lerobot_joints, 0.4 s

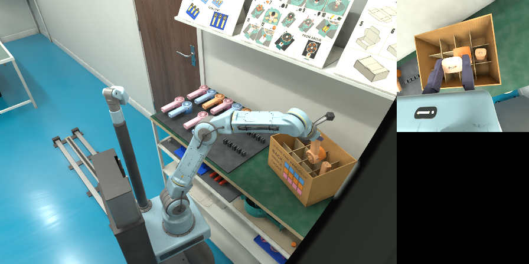R joints 4 23 -47 65 29 77 112, 607 -263 290, 74 -2 -68, -7 -100 -5, 35. Torso joints 278. Base. Camera -178 -881 1085, 32 71 -63, 89 -46 -7
{"j1.pos": 3.9, "j2.pos": 22.9, "j3.pos": -47.2, "j4.pos": 64.7, "j5.pos": 29.4, "j6.pos": 77.5, "j7.pos": 112.5, "grip.pos": 49, "t1.pos": 278.5, "forward.pos": 0.0, "left.pos": 0.0, "turn_left.pos": 0.0}

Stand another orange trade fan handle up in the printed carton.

{"j1.pos": 3.6, "j2.pos": 29.3, "j3.pos": -47.4, "j4.pos": 60.3, "j5.pos": 22.1, "j6.pos": 83.4, "j7.pos": 113.8, "grip.pos": 0, "t1.pos": 278.5, "forward.pos": 0.0, "left.pos": 0.0, "turn_left.pos": 0.0}
